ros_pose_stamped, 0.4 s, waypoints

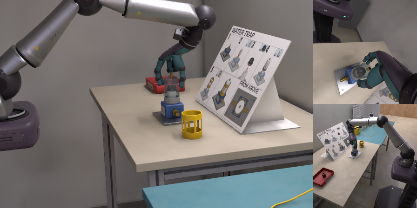R 581 1 121, 0 0 -100, -64 76 0, 63, tips 15 8 124, 24 85 125, 6 86 125, -10 40 66, -21 39 59. Base. Camera 137 -1566 494, 23 94 -26, 97 -25 -3
pose: {position: {x: 0.5806, y: 0.0006, z: 0.1212}, orientation: {x: 0.343, y: -0.939, z: 0.002, w: 0.002}}
gripper: {position: 0.0626}
thumb: {thumb_x: 0.0150, thumb_y: 0.0080, thumb_z: 0.1243}
index: {index_x: 0.0242, index_y: 0.0852, index_z: 0.1254}
middle: {middle_x: 0.0060, middle_y: 0.0860, middle_z: 0.1249}
ring: {ring_x: -0.0097, ring_y: 0.0400, ring_z: 0.0660}
little: {little_x: -0.0213, little_y: 0.0393, little_z: 0.0594}
base: {forward: 0.0000, left: 0.0000, turn_left: 0.000}

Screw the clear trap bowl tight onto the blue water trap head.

pose: {position: {x: 0.5806, y: 0.0006, z: 0.1211}, orientation: {x: 0.342, y: -0.940, z: 0.002, w: 0.002}}
gripper: {position: 0.0484}
thumb: {thumb_x: 0.0151, thumb_y: 0.0161, thumb_z: 0.1243}
index: {index_x: 0.0242, index_y: 0.0767, index_z: 0.1254}
middle: {middle_x: 0.0060, middle_y: 0.0775, middle_z: 0.1250}
ring: {ring_x: -0.0097, ring_y: 0.0401, ring_z: 0.0652}
little: {little_x: -0.0210, little_y: 0.0391, little_z: 0.0589}
